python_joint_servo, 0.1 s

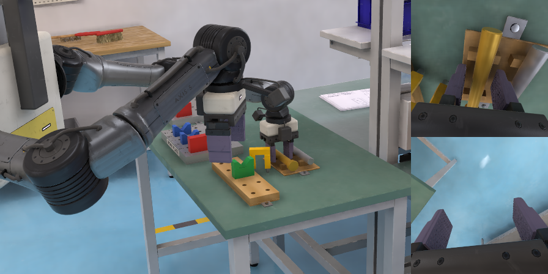R joints 88 28 -64 85 86 -115 56, 576 -159 305, 0 0 -100, 0 -100 0, 94. L joints 59 59 -65 77 75 -85 -39, 554 482 29, 0 0 -100, 81 58 0, 41. Torso joints 280. Base. Camera 846 -1174 699, -27 90 -34, 96 27 -7
right.servo_j([1.538, 0.489, -1.109, 1.486, 1.498, -2.013, 0.973])
right.gripper.move(0.094)
left.servo_j([1.032, 1.027, -1.128, 1.347, 1.316, -1.481, -0.680])
left.gripper.move(0.041)
torso.move(0.280)
base.move(0.000, 0.000, 0.000)

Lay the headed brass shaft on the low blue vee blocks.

left.gripper.move(0.010)
